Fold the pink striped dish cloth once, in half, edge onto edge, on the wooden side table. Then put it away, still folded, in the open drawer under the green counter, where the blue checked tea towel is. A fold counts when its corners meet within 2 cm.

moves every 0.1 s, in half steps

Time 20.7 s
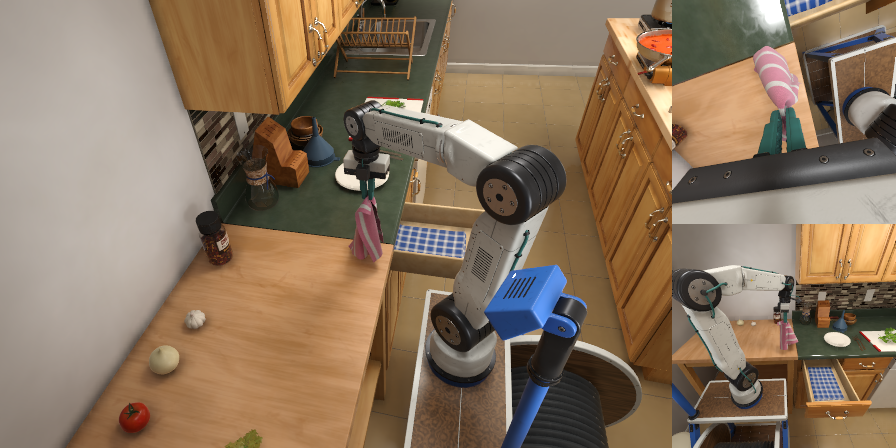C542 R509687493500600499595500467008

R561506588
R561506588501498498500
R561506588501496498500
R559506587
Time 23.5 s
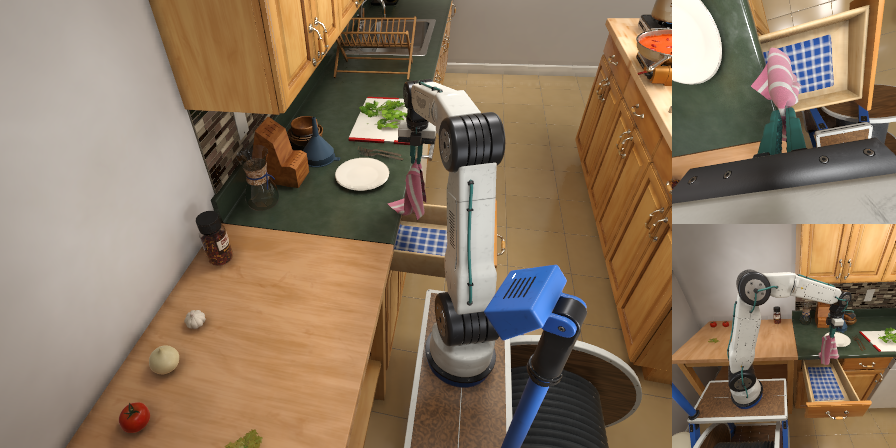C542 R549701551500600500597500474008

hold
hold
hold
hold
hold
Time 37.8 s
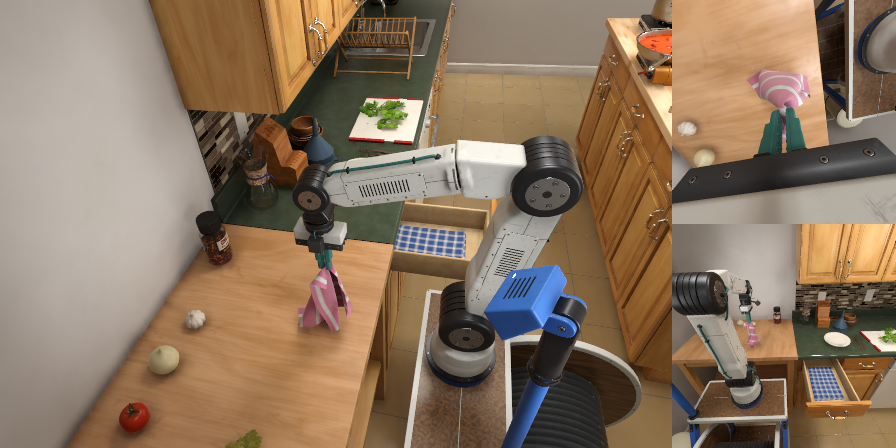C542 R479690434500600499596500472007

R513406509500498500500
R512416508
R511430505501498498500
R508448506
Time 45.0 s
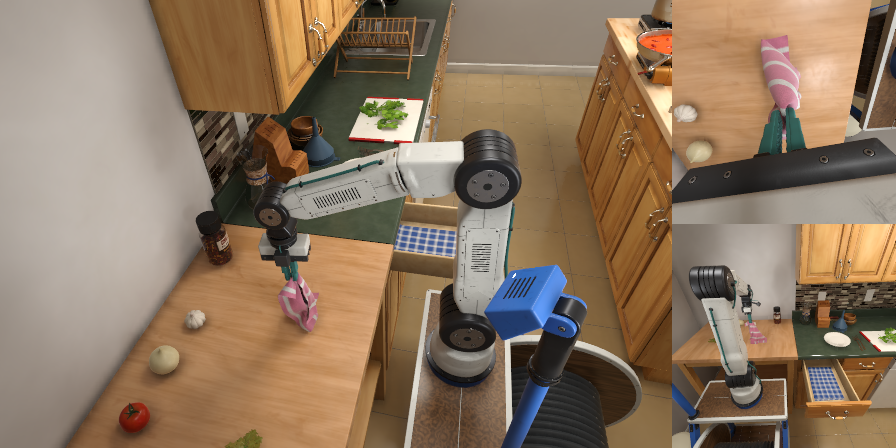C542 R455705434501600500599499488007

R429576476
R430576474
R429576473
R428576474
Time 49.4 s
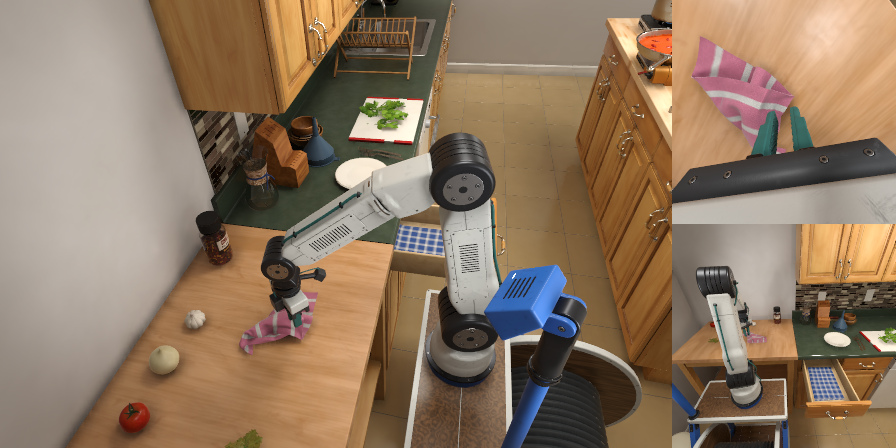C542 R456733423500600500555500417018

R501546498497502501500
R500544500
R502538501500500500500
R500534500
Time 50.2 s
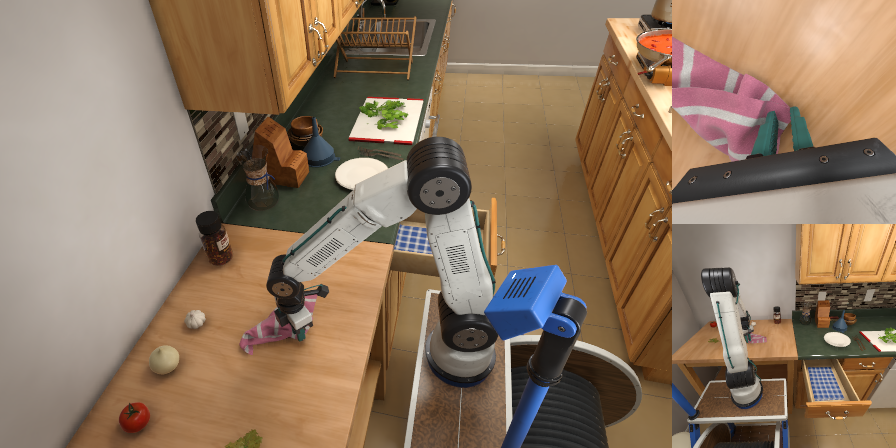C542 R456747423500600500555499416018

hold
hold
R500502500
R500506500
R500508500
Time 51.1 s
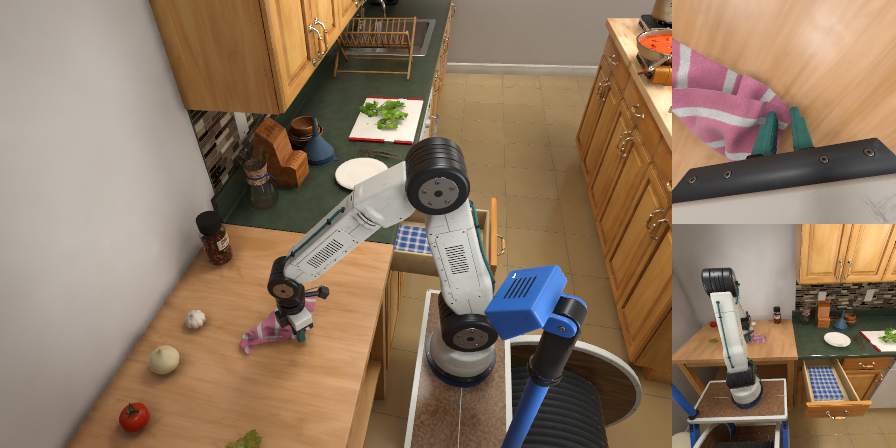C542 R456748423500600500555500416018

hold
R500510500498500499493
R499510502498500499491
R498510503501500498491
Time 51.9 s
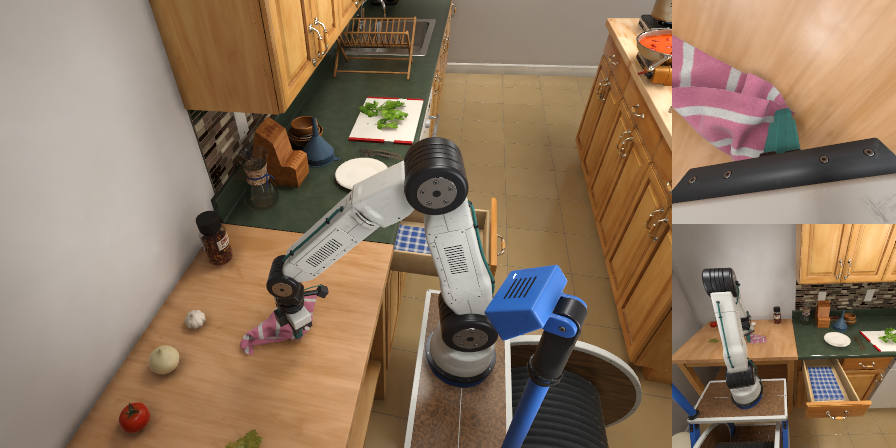C542 R455748424499600499555500416000

R499510504
R499508504
R501506503
hold
R502502501
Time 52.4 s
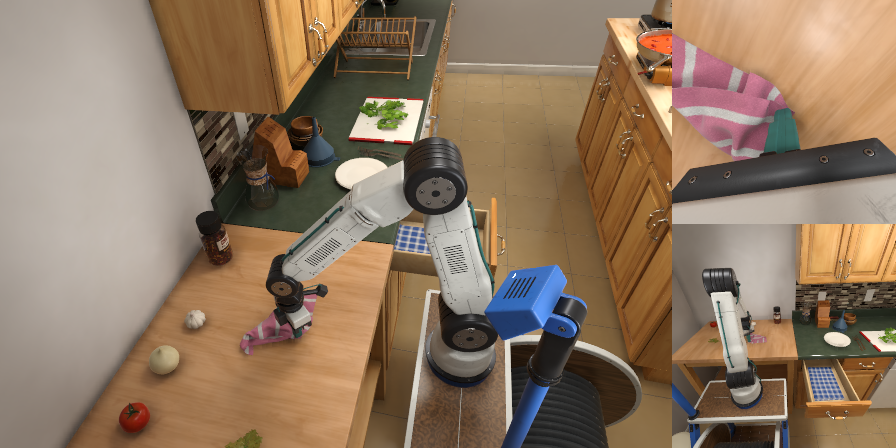C542 R455748424499600499554500416000

R501490503
R497478505
R493466510
R491464513
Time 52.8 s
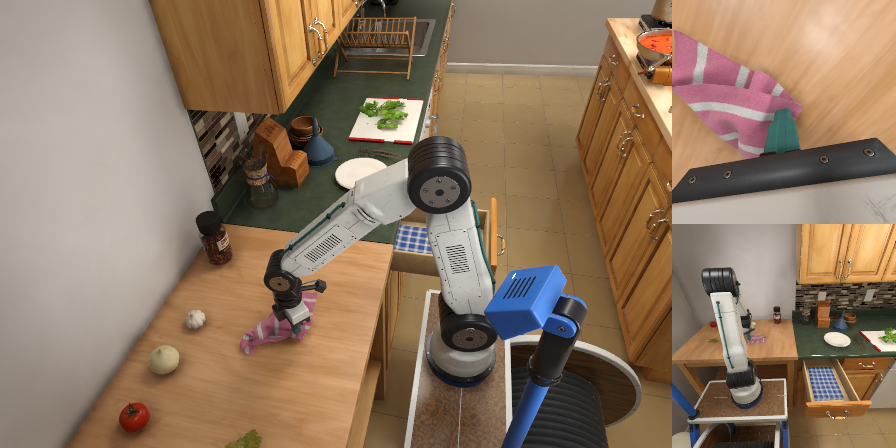C542 R454744426500600499554500416000

R494476508
hold
hold
hold
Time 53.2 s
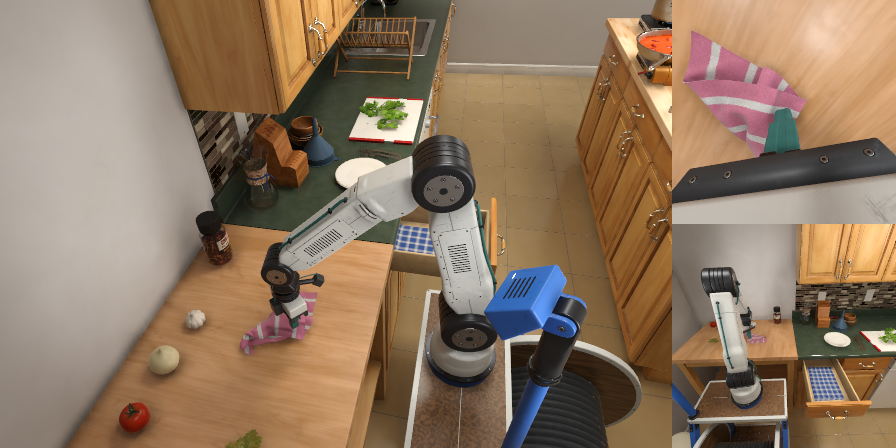C542 R453741427500600499555500416000

R501500498500486500519
R501500496502468501500
R502498494502454501500
R501498491502442501500
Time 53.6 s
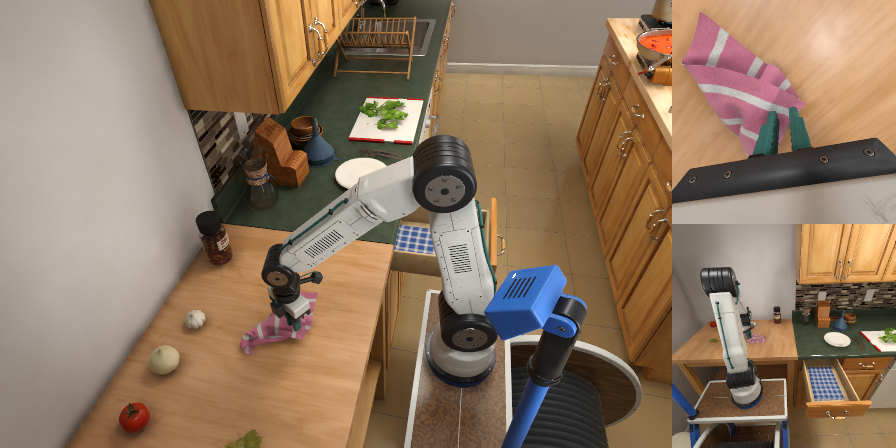C542 R453741426499600500571501430019

R502500489502436501500
R504500491502438501500
R503500492502448501500
R502504494502462501500
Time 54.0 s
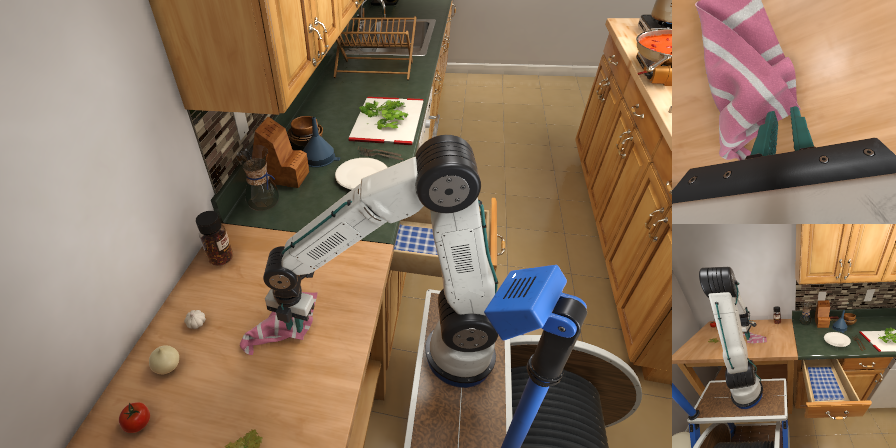C542 R454741424498600501595502469019

R501514498500480500500
R501524498
R501528498
R500526500
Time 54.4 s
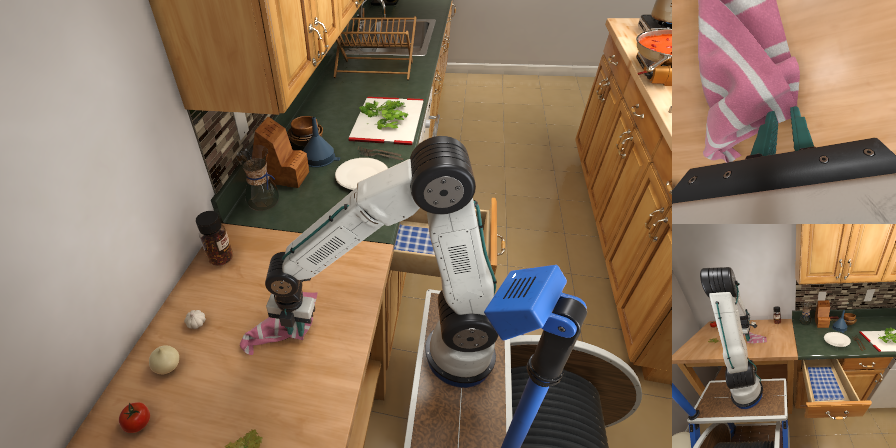C542 R454745423498600501597502478019

R500514500
R500504500
hold
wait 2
R500502500
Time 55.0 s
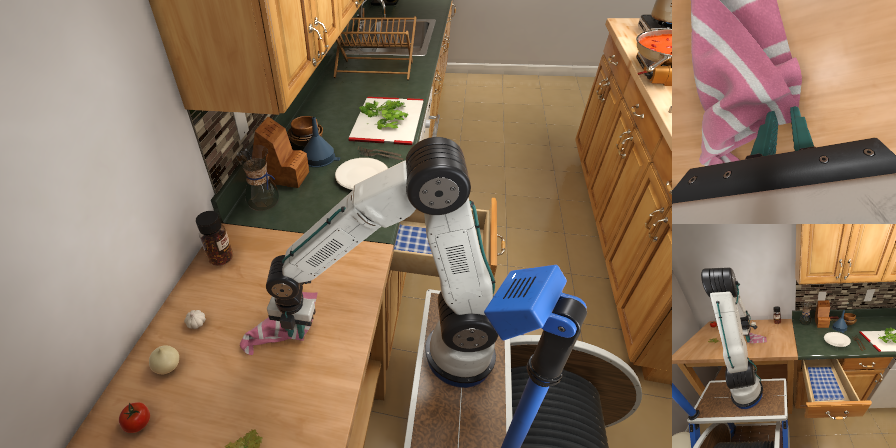C542 R454747424498600501597502477019

R500506500
R500508500
R500508500
R500508500
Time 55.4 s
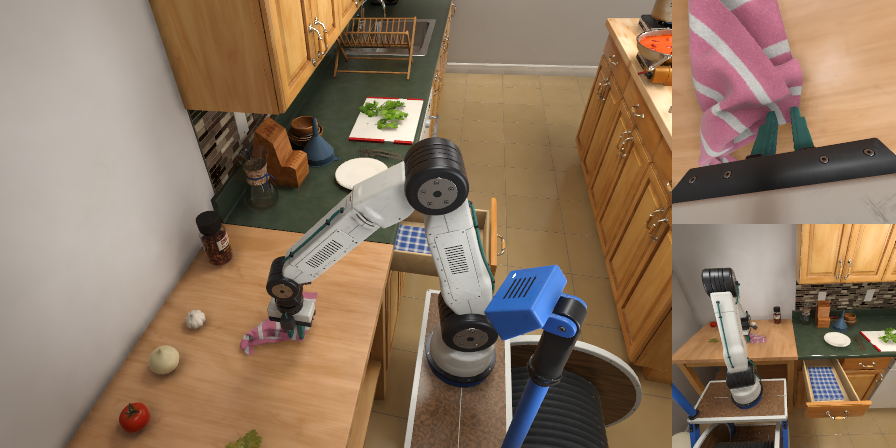C542 R454748424498600501597502477019

hold
R501510498500498500500
hold
hold
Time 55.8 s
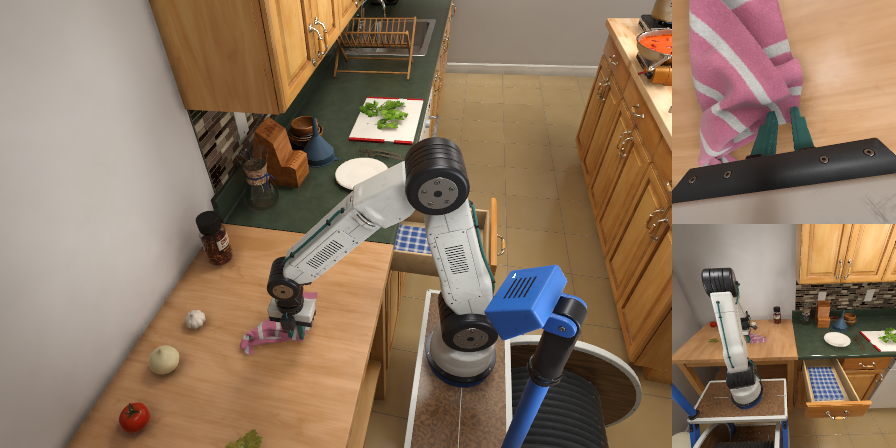C542 R454748423497600501598503478019

R500508500498500499492
R497508501498500499490
R497510501500500500490
R494510501
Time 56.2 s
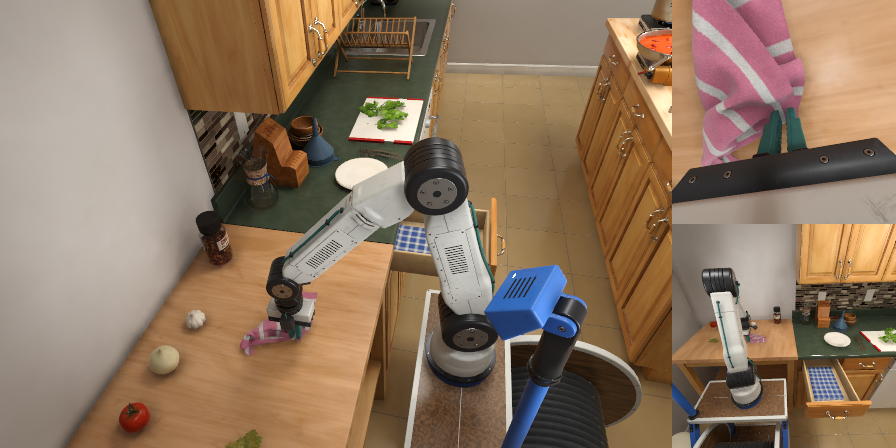C542 R453748424497600501598503478009

R497510501498500499495
R496508502
R497508501
R497508501
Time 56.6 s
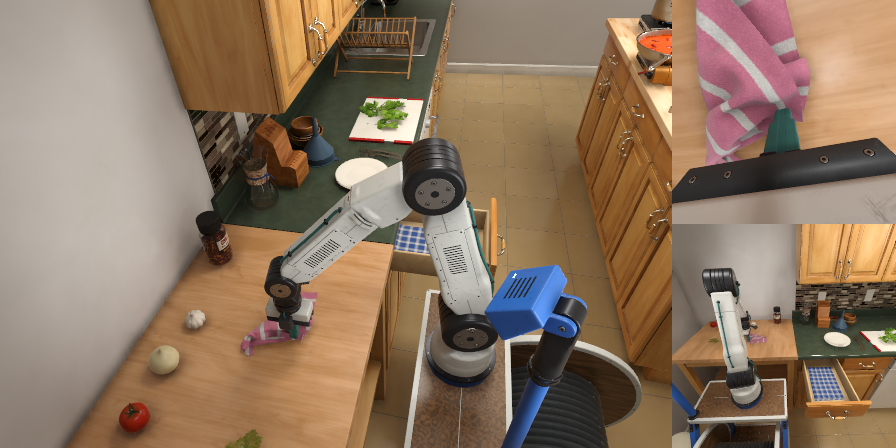C542 R453748424497600500598503478000

R497508501
R497506501
hold
R499502502
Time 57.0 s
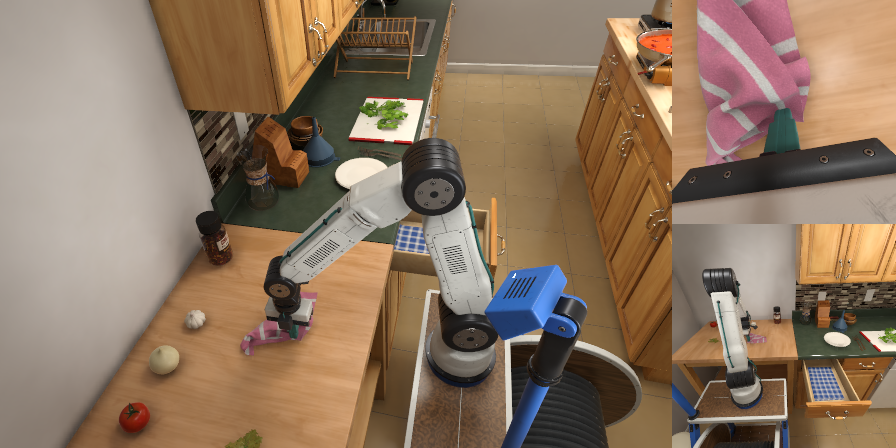C542 R452748424498600500598502478000

R498490503
R498478506
R498466511
R495464514
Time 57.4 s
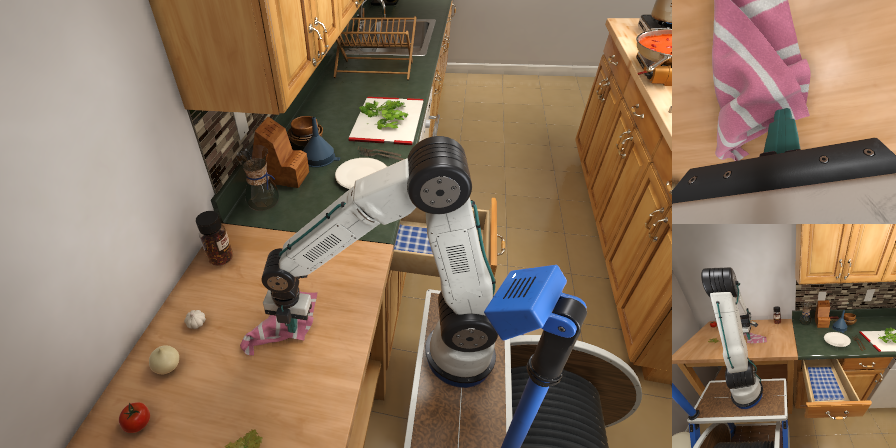C542 R452743426497600500598503478000

R498476511
hold
hold
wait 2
R511502488501502498500
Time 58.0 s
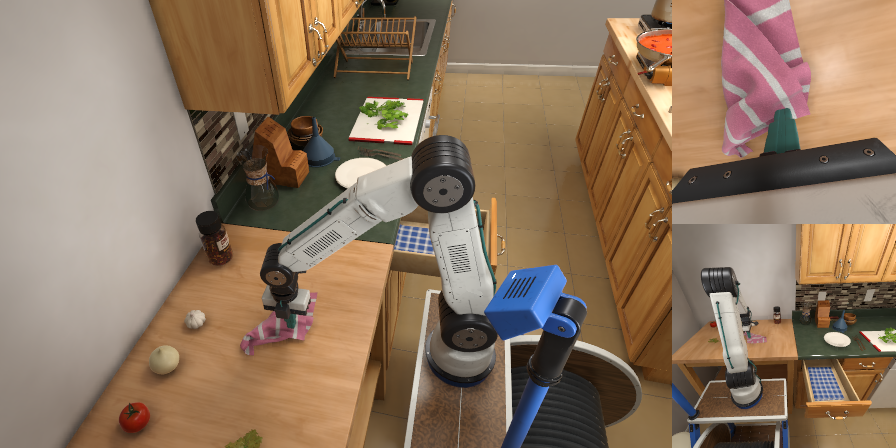C542 R452741427498600500598502478000

R524504475499504494500
R532506468498504492500
R532510468498506492500
R521516476
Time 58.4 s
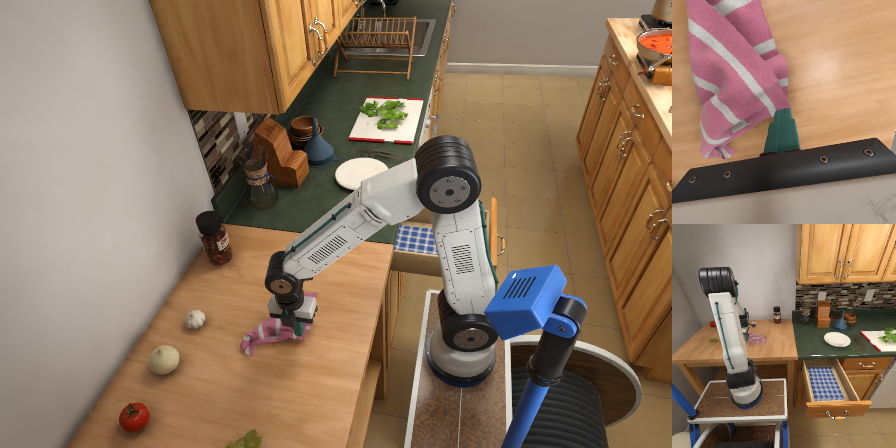C542 R458742420503600500597497475000

R511522488
R505524496
R501520498
R500512500
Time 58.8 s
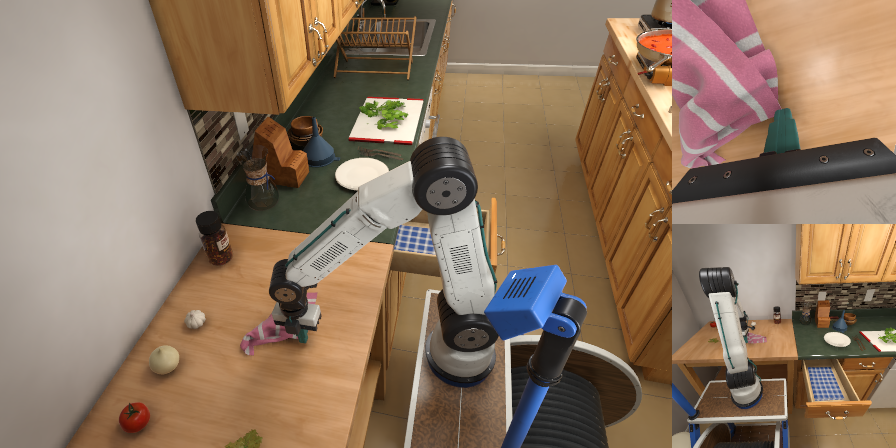C542 R459747419503600500597497474000

hold
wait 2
R500500500
R500502500
R500504500
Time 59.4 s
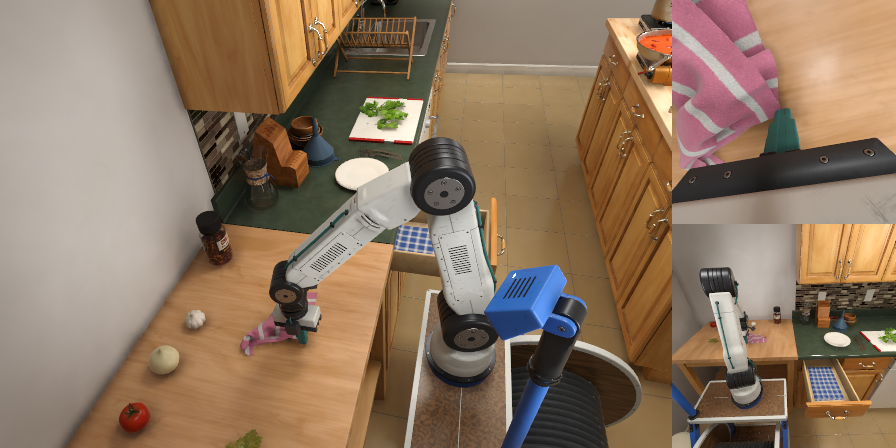C542 R459748419503600500597497474000

R500506500
R500506500
R500506500
hold
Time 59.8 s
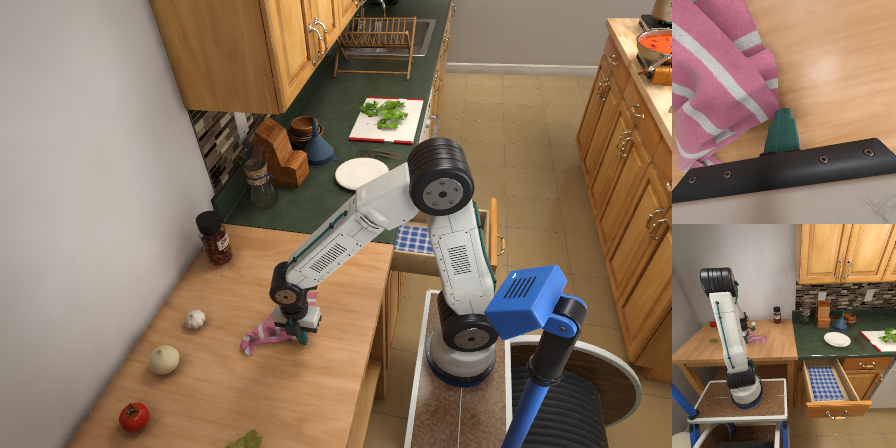C542 R459748419503600500597497474000

hold
R504506498
R508506496
R515506493
R518506491
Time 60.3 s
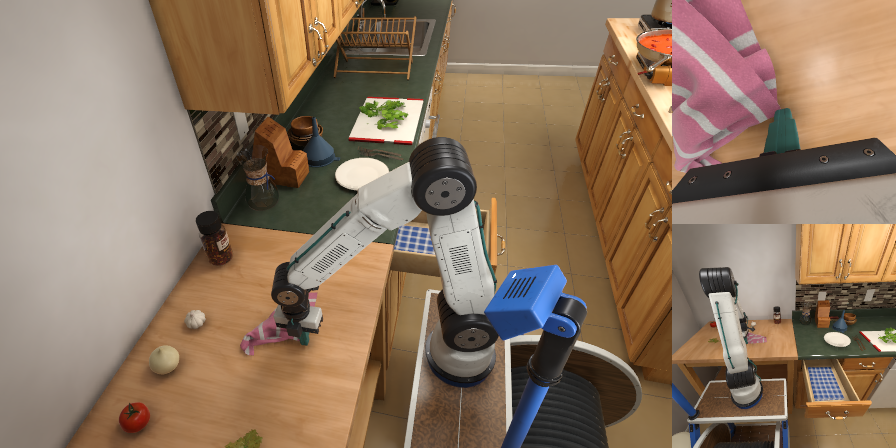C542 R460748418503600500597497474000

R521506490
R522506489
R522506489
R518506491
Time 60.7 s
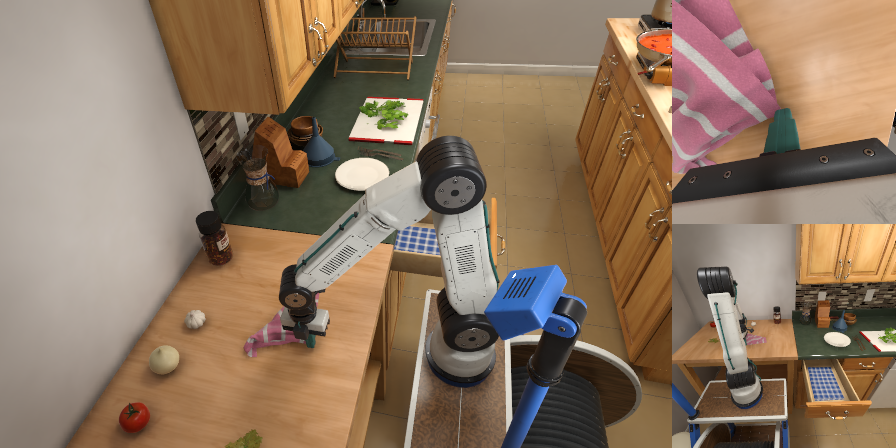C542 R465748416503600500597498474000

R515506493
R511504495
R505500496
R501494498498502499518
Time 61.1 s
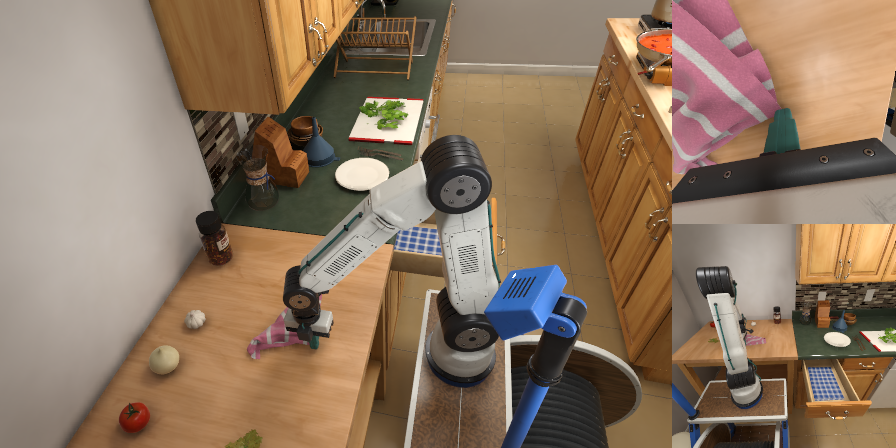C542 R467748415503600500597497474000

R500484500501514503500
R499476502501530506500
R497472505501554503500
R493474510500574500500
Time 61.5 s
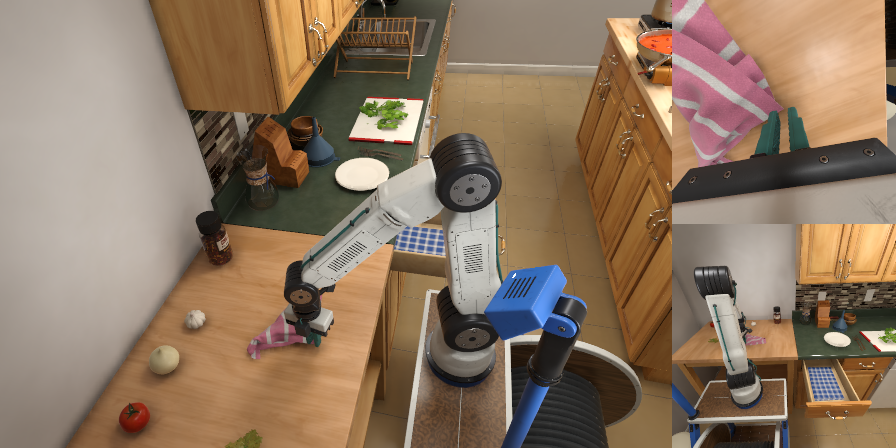C542 R466744415501600500587499452018

R492480512500580500500
R494488513500572500500
R497494508500544500500
hold
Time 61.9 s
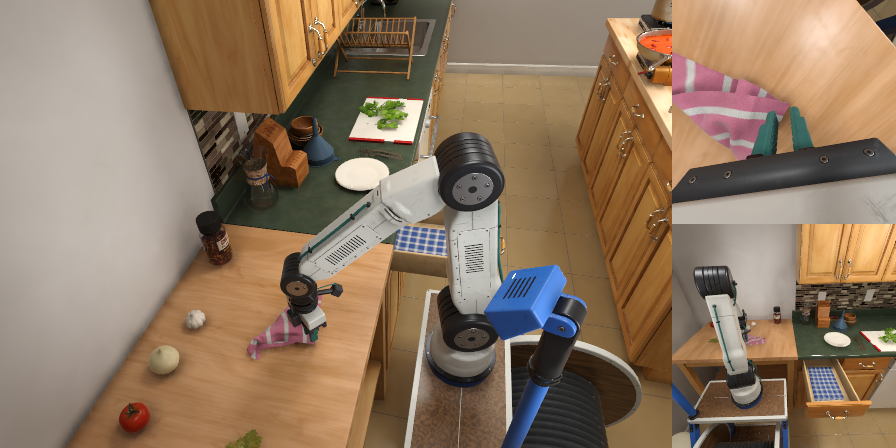C542 R465741418500600499554499416018

hold
hold
R500504500505494503509
R502508501508490506500
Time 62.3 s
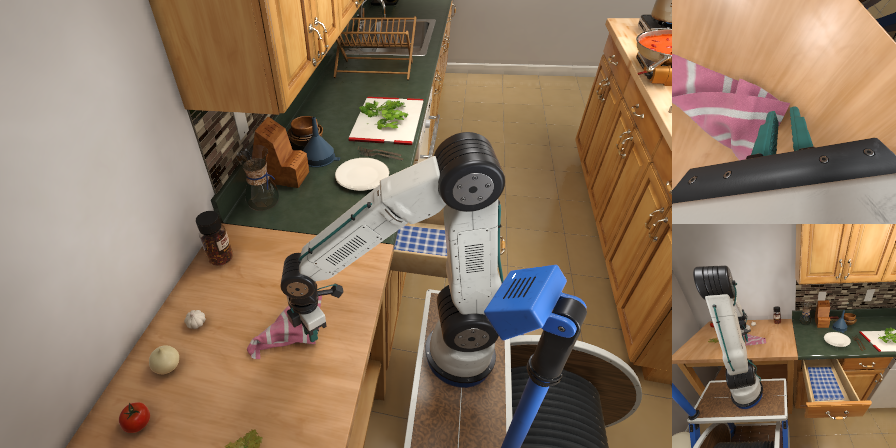C542 R465741418499600501555501416018

R502508501508488506500
R502508501507488505500
R502514501505492503500
R502520501
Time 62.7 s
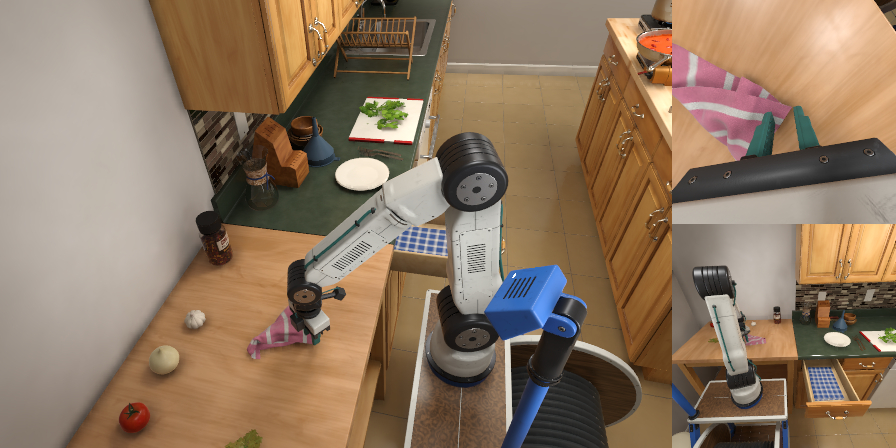C542 R465743418495600506561507421027

R503522499
R503520499
R500512500
hold
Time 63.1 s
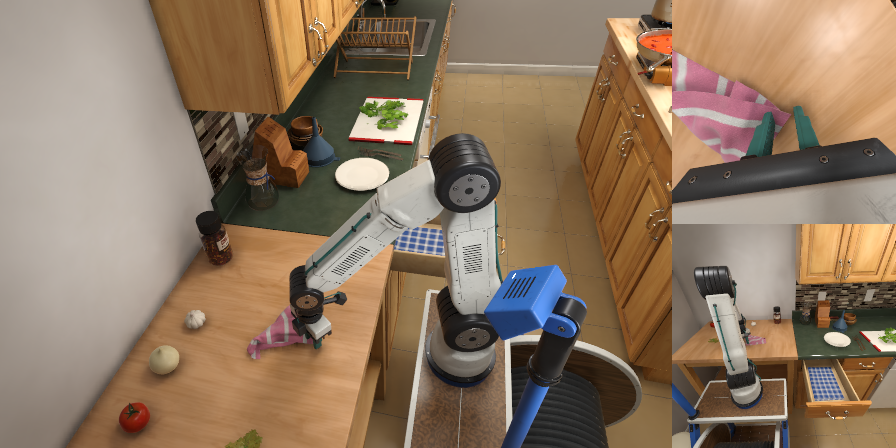C542 R466748418495600506561508421027

hold
hold
R500502500
R500506500
R500506500
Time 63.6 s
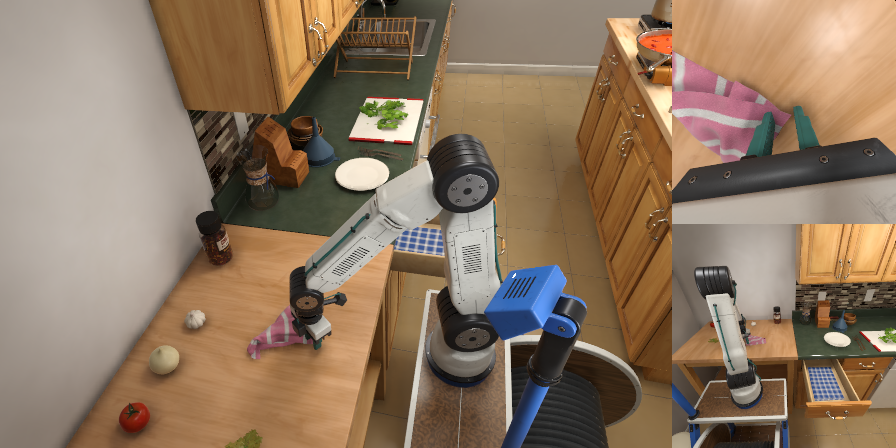C542 R466748418495600506561508421027

R500506500
R499508502
R499508502
hold
hold
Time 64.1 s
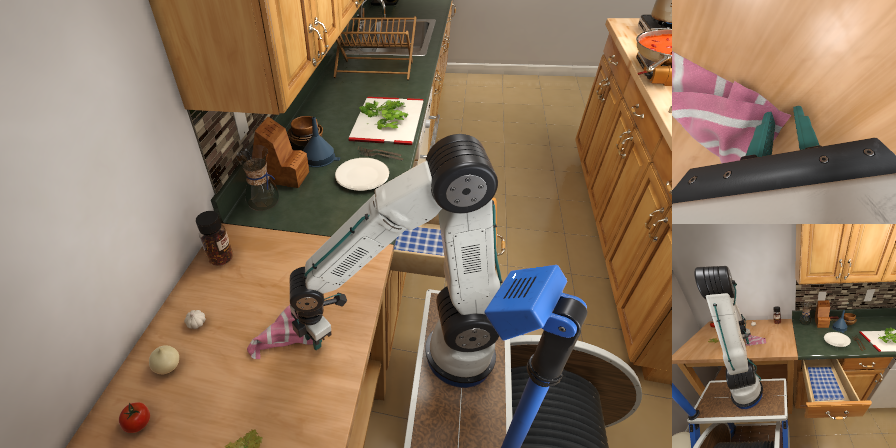C542 R465749418495600506561508421027

R499508502498500499492
R498508503497500498484
R497508505
R498508506499500497480
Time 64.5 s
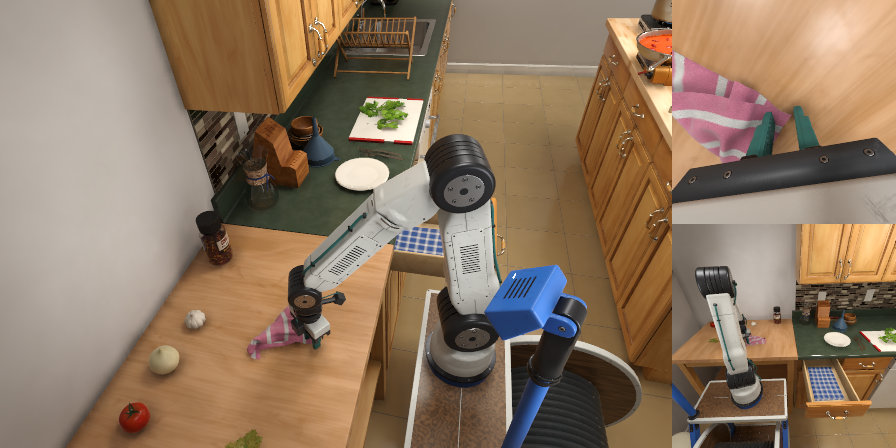C542 R465749419496600505561506421016

R498508506
R498510506
R497510508498500499495
R497510505
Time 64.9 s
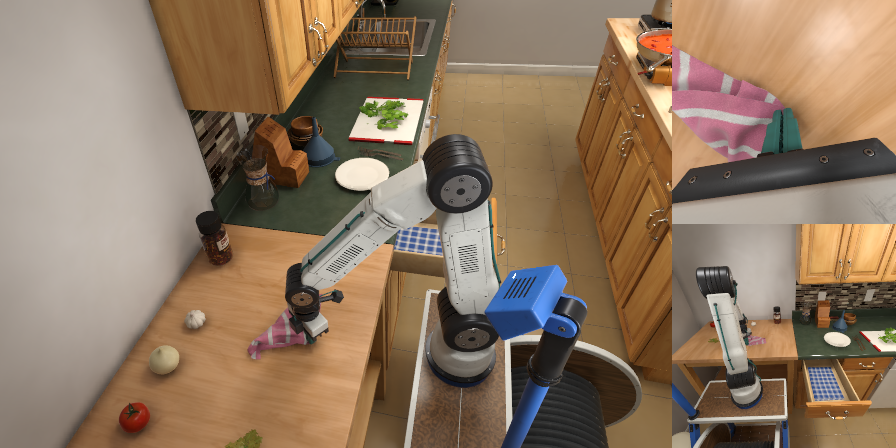C542 R464749420497600504561505421002

R497510505
hold
R499508504
R501506503
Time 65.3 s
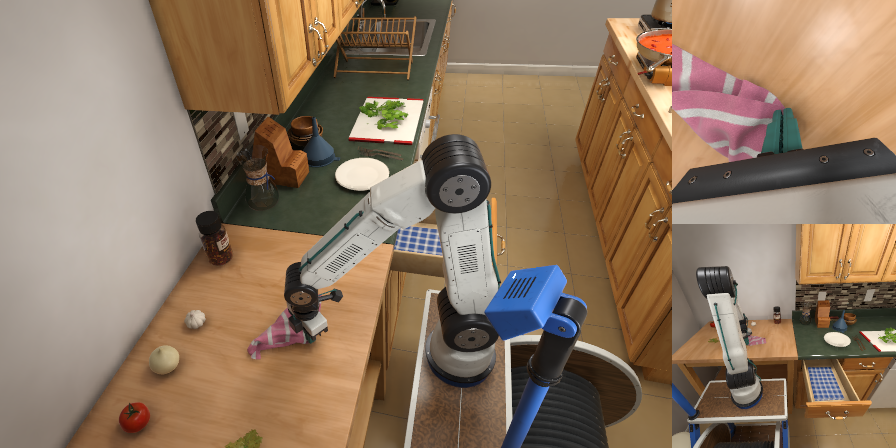C542 R464748420497600504561505421002

hold
R500502500
R499490502
R497478505
R493466510
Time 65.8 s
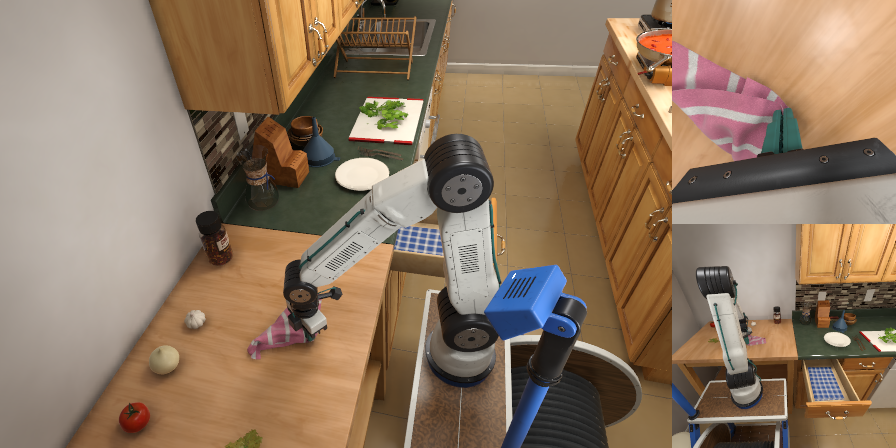C542 R463746421497600504561505421002

R492464512
R494478508
R498492503
hold
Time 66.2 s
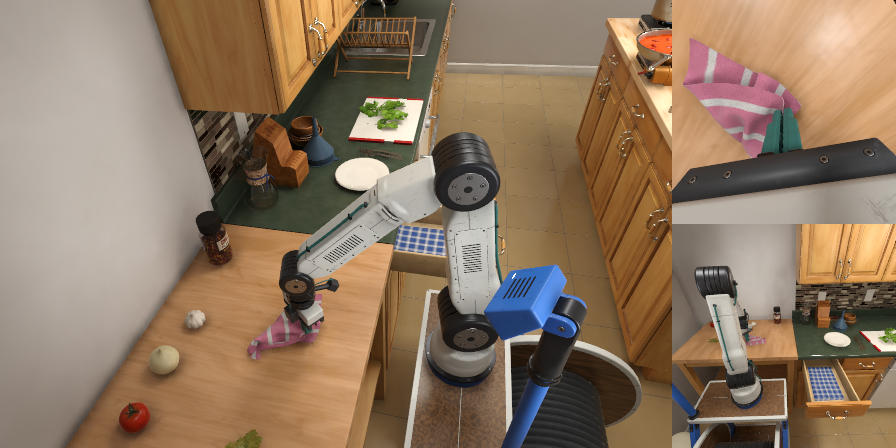C542 R462741423497600504561505421002

hold
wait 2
R495486504
R489470509498498499500
R479462517498496499500
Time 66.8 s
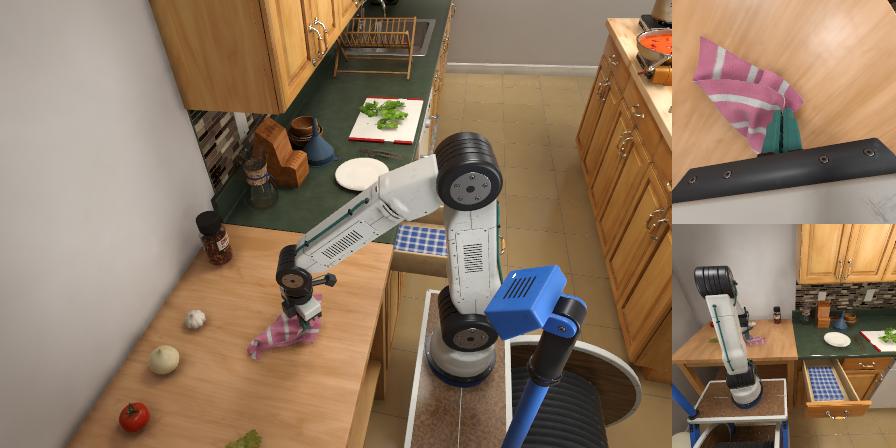C542 R460737424497600504562504421002

R469462524498496499500
R459464535
R449466542498498499500
R440472548498498499500
